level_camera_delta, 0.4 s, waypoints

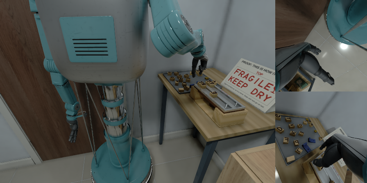R 314 329 708, -1 100 -1, 82 1 58, 26, tips 15 18 124, 15 76 126, 6 43 74. L -435 726 611, -4 57 -82, 25 -79 -56, 96, tips 15 12 123, 21 -106 124, 4 -106 125. Base. Camera 1268, -1 52 85, 100 3 0

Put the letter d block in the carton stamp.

R474511556502442501501t500500500i500500500m500500500 L500500500t500500500
